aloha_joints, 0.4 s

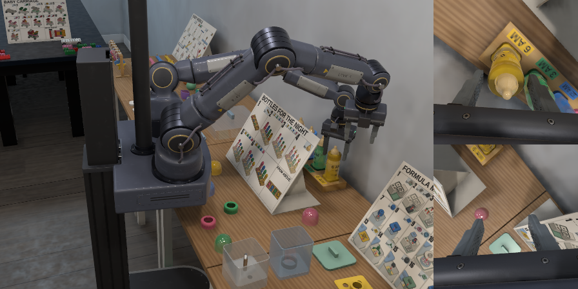R joints 7 38 8 71 -11 65 -61, 595 -222 325, 13 26 -96, 89 -45 0, 62. L joints -11 82 15 35 -36 72 -106, 654 14 131, 0 0 -100, -72 70 0, 62. Torso joints 594. Base. Camera -95 -1354 954, 20 86 -47, 98 -21 3
[-0.198, 1.437, 0.260, 0.607, -0.629, 1.263, -1.855, 0.56, 0.127, 0.656, 0.147, 1.231, -0.187, 1.126, -1.073, 0.56, 0.594, 0.000, 0.000, 0.000]

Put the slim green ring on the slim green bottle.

[-0.223, 1.362, 0.267, 0.615, -0.613, 1.335, -1.854, 0.56, 0.127, 0.656, 0.147, 1.232, -0.187, 1.125, -1.073, 0.56, 0.594, 0.000, 0.000, 0.000]
